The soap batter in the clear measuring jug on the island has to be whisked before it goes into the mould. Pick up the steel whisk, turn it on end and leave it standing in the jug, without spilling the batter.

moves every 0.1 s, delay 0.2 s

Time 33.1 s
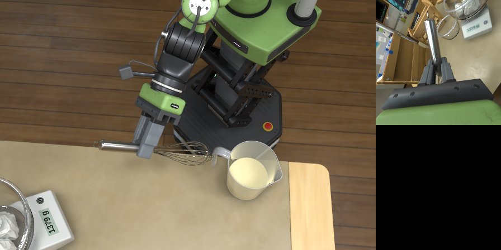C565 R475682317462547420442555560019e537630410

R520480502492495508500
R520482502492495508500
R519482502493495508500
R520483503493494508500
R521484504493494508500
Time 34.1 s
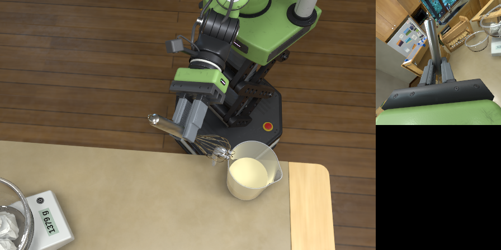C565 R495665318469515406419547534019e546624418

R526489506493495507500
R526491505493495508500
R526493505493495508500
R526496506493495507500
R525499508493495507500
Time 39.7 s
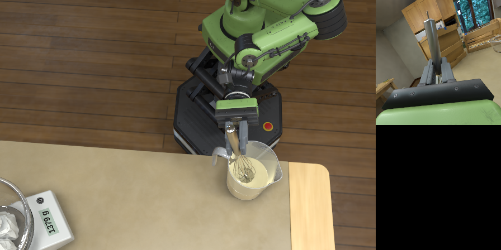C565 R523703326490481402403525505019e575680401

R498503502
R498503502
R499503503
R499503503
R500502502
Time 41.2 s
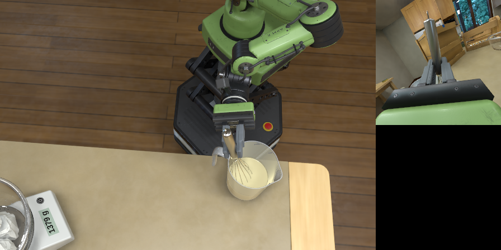C565 R522708326490481402403525505019e574683398

R500498502
hold
hold
hold
hold
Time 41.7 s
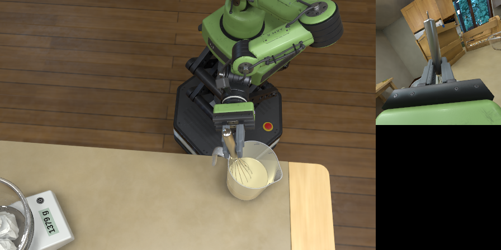C565 R522708326490481402403525505019e574683399

hold
R500498502500500500515
R500498502500499500504
R500498503500499500508
hold
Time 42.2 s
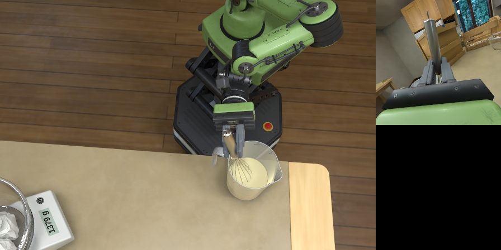C565 R522708326490481402403525505019e576685398

hold
hold
R500499502500500500505
hold
R500498502499500500508
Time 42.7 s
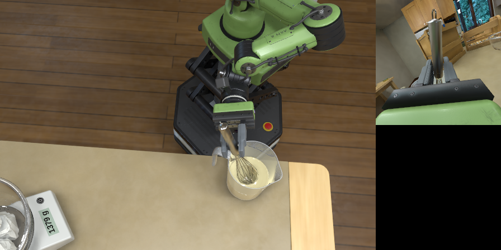C565 R522708326491482402403525504032e577686398

hold
R499498502500500500514
hold
hold
hold
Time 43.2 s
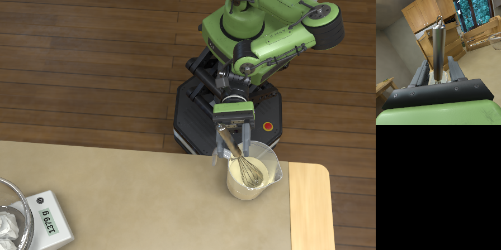C565 R522708326491481402403525504053e576685398

hold
hold
hold
hold
R499499502
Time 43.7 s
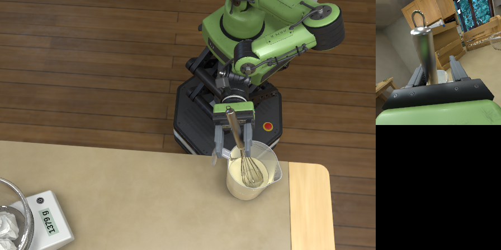C565 R522708326491481402403525504054e577686398

hold
R499499501
hold
hold
hold
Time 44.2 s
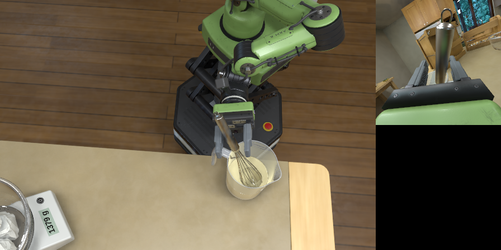C565 R522709326491481402403525504054e576686398

hold
hold
hold
hold
hold
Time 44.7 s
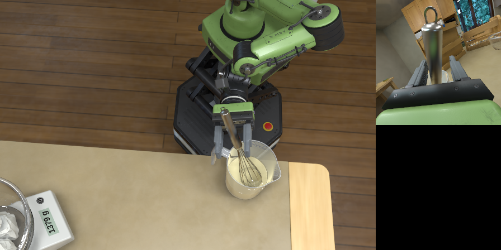C565 R522709326491481402403525504054e576686398

hold
hold
hold
hold
hold
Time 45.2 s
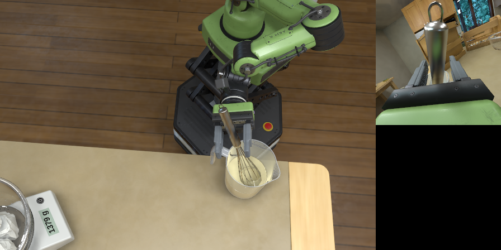C565 R522709326491481402403525504054e576686398

hold
hold
hold
hold
hold
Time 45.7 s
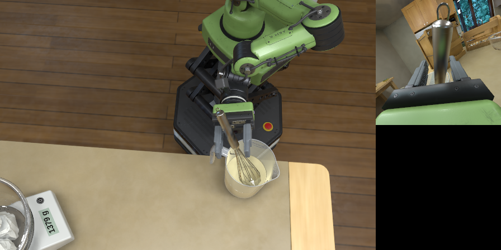C565 R522709326491481402403525504054e576686398

hold
hold
hold
hold
hold
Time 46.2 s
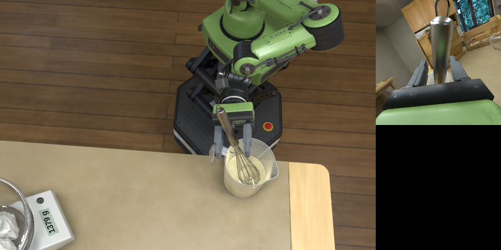C565 R522709326491481402403525504054e576686398

hold
hold
hold
hold
hold
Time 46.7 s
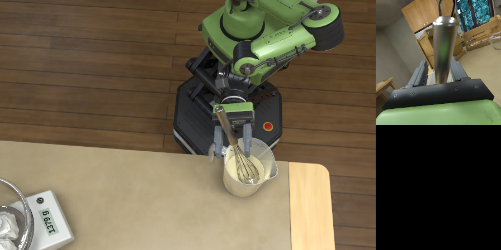C565 R522709326491481402403525504054e576686398

hold
hold
hold
hold
hold
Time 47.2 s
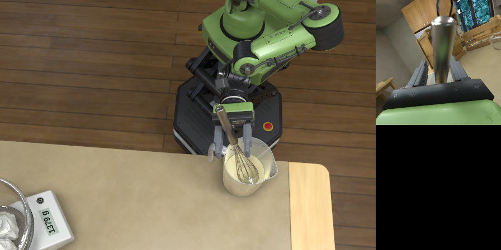C565 R522709326491481402403525504054e576686398

hold
hold
hold
hold
hold
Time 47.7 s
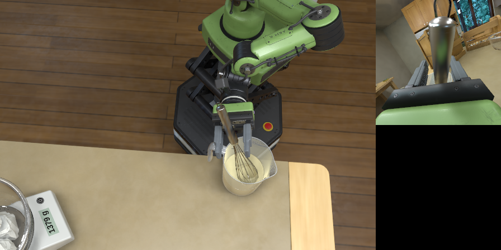C565 R522709326491481402403525504054e576686398

hold
hold
hold
hold
hold
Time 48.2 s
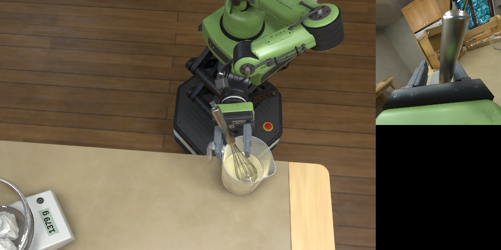C565 R522709326491481402403525504054e576686398

hold
hold
hold
hold
hold
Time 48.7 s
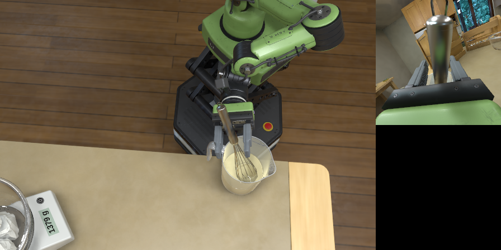C565 R522709326491481402403525504054e576686398

hold
hold
hold
hold
hold
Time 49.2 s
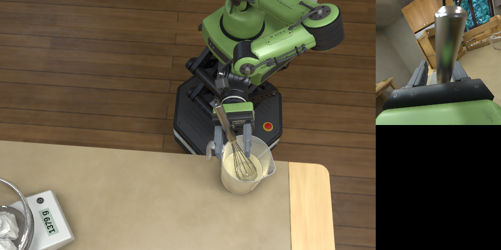C565 R522709326491481402403525504054e576686398

hold
hold
hold
hold
hold
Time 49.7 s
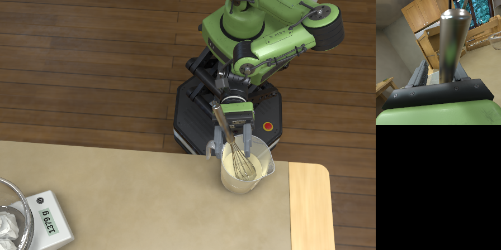C565 R522709326491481402403525504054e576686398

hold
hold
hold
hold
hold
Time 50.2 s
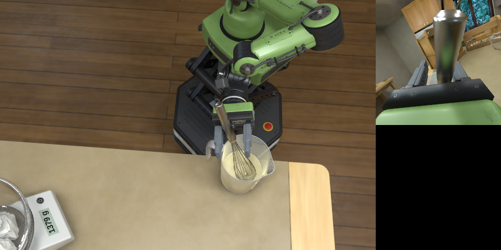C565 R522709326491481402403525504054e576686398

hold
hold
hold
hold
hold
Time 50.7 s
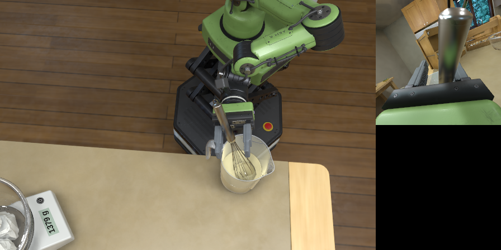C565 R522709326491481402403525504054e576686398

hold
hold
hold
hold
hold
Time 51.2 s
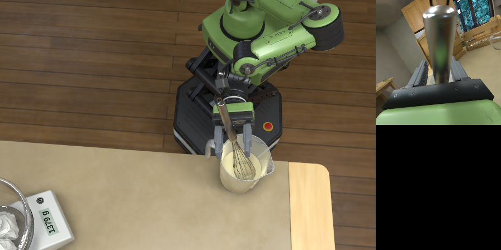C565 R522709326491481402403525504054e576686398

hold
hold
hold
hold
hold
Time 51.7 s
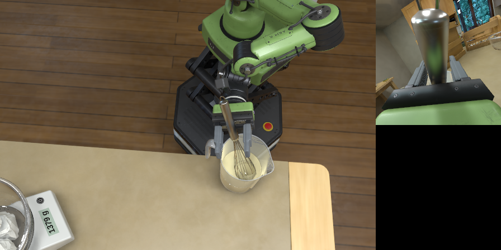C565 R522709326491481402403525504054e576686398

hold
hold
hold
hold
hold
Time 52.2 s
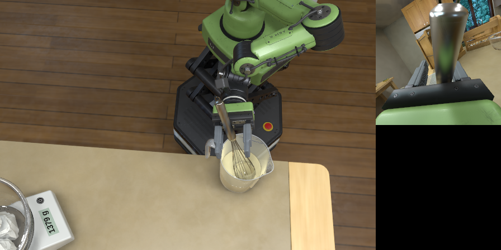C565 R522709326491481402403525504054e576686398

hold
hold
hold
hold
hold
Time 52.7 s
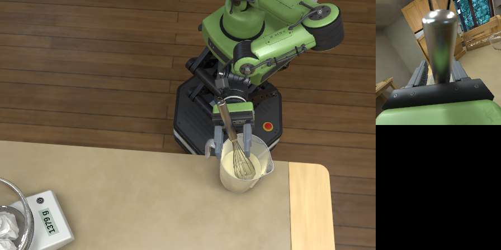C565 R522709326491481402403525504054e576686398

hold
hold
hold
hold
hold
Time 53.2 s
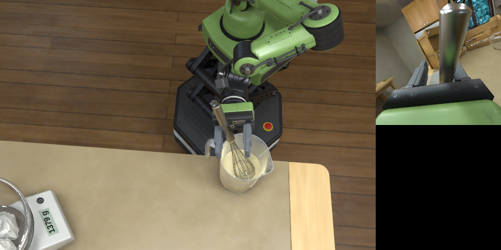C565 R522709326491481402403525504054e576686398

hold
hold
hold
R499498507500500498500
R499497513500500497500
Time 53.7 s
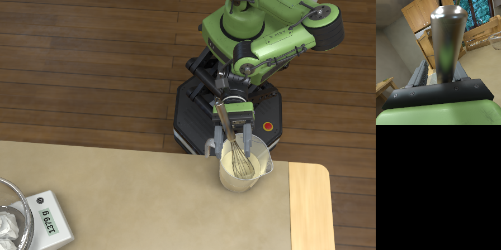C565 R522709326491481402403525504054e576686398

R500496517499499496500
R499495520499499494460
R497495520499499494460
R497495518499500495460
R497496512499500496500e504507501
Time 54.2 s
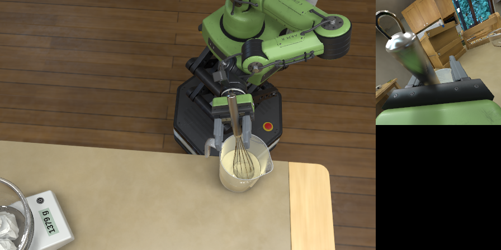C565 R522708333491482402405532503054e587699399

R499497505499500498460
R500498502499500500465
hold
hold
hold
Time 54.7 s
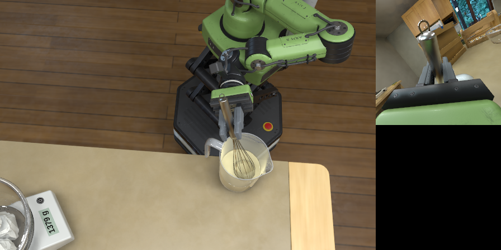C565 R521707336490481402407536502023e588701399

hold
hold
hold
R500497501
hold
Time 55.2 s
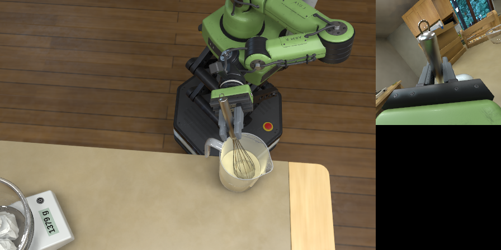C565 R521707336490481402407536502023e588701399

R501495502
R501494502500500500500
R500492502
R499491502
R499490502
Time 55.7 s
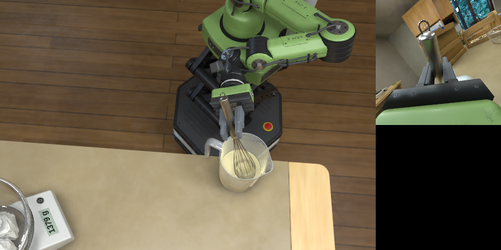C565 R522706336491481402407536502023e589701400

R499489502
R500489502
R500489501
R500488501
R500488501
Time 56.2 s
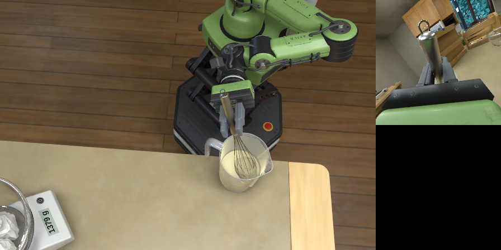C565 R522701336491482402407536502023e591702401

R500488502
R500488502
R500489501
R500491501
R500493502
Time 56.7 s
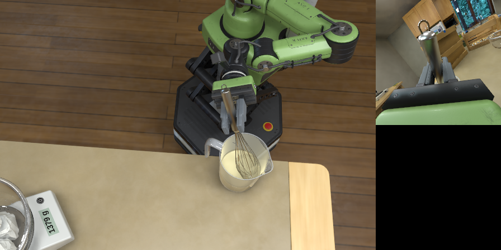C565 R522696336491482402407536502023e592704401

R500494502
hold
hold
hold
R500498502500501500500
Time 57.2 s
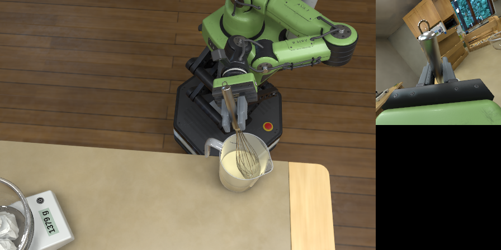C565 R522694336490481402407536502023e591705400

R499499503500502500500
R499499503500503500500
R499498504500504500500
R498498505500506500500
R496499505500507500500e498476505
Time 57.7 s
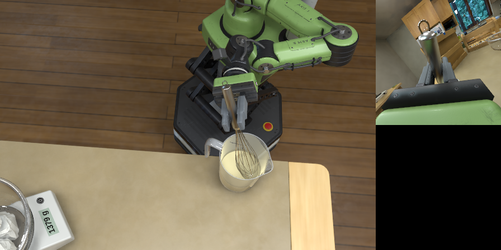C565 R521694337488482402407536505023e592706401

R486508505502509499500e481445504
R489508504502508499500e465422509
R508493504499503501500e458417518
R515485505498503501500e462432527
R510489506499505501500e473452526
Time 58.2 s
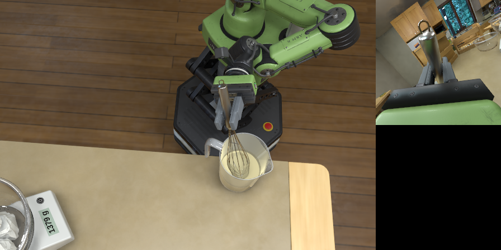C565 R517697338474484405409537519023e586687404

R505494505501507501500e485469522
R503499504502507500500e494479520
R502499502503508500500e497483519
R501499500504508500500
R501497498505507500500
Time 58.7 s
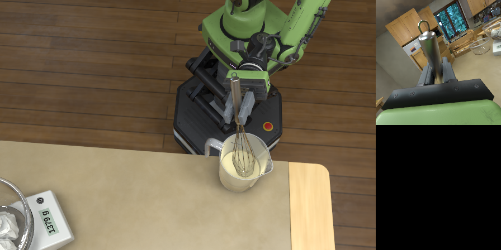C565 R522692340465483408411536528023e574663416

R501497496507505499500
R501497494508503499500
R501496493508501500500
R499496491509501500500
R499496490509500499500
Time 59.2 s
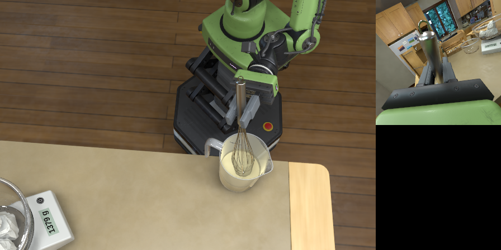C565 R523692338454492411415532541023e568654425

R499497491509499499500
R499497492508498499500
R499498492508498499500
R499499491508498499500
R499499491508498499500
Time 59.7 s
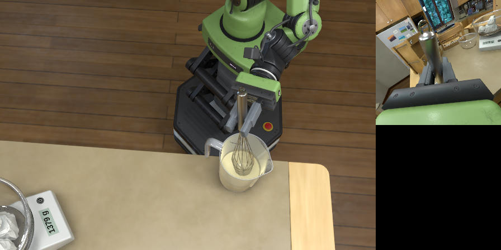C565 R522690332454507411415526546023e559648431

R500498491508497499500
R500499492508497499500
R499500492508498499500
R499500491508498499500
R500501491508497499500
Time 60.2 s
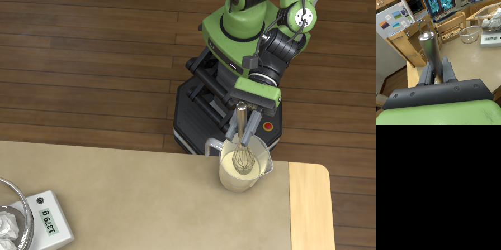C565 R522691326458521412413520546023e555647433

R500501492508497499500
R499501493508498500500
R499501493508497500500
R499502493508497499500
R500502493508497499500
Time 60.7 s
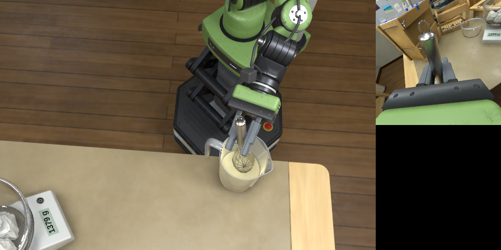C565 R522692320463537415411513544023e552648430

R501503493508498499500
R501504492508498499500
R501504492507497499500
R501504493507497499500
R501503494508497499500
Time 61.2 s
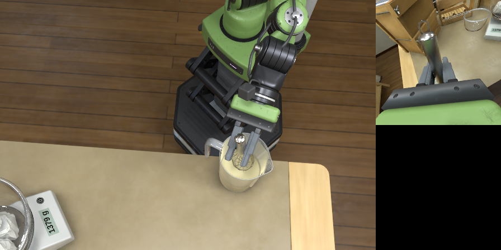C565 R522694316467549419410509542023e552649425

R501504494508497499500
R500504494507497499500
R500505494508498499500
R502505494508498499500
R502504495507497499500
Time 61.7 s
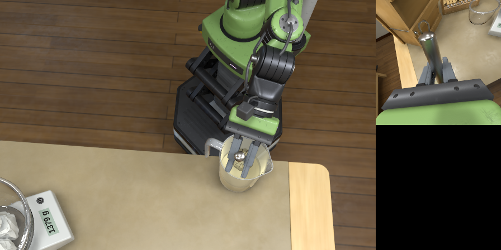C565 R522697311472561425408504538023e550653419

R501503497506497499500
R500503498505498499500
R501503498504499500500
R501502499503499500500
R501500500
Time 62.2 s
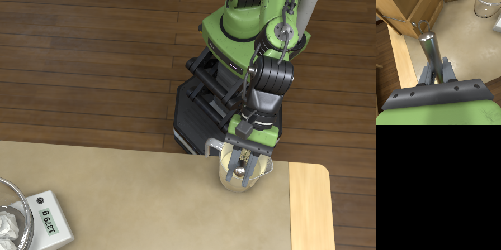C565 R522701308476570433406501534023e547658412

R500499501
R500498501500500500500
hold
hold
hold
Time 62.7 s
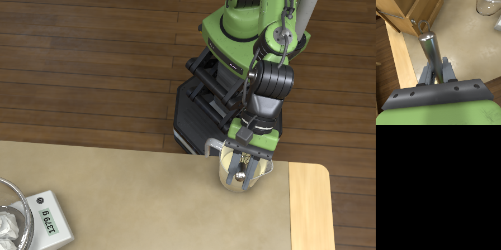C565 R523702307477572435406500534023e546659410

R500500503
R500502503
R500502503
R500501503
R500501503
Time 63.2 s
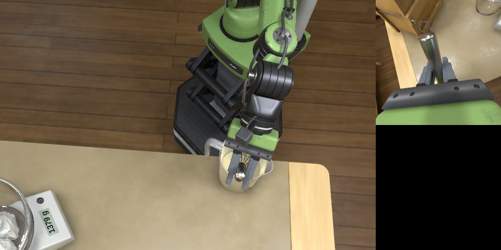C565 R523702307477572435406500534023e547659410

R501502503
R501502503
R501502503
R501502502
R501502502
